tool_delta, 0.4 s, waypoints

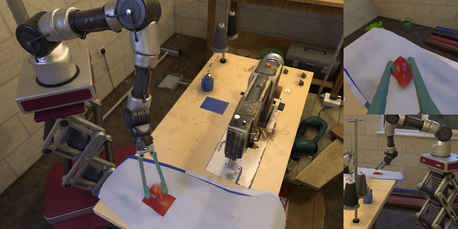R -96 798 453, 22 64 -73, -96 0 -29, 42. Camera 856, -4 70 72, 100 5 0

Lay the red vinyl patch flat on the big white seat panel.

R507500494500500499500
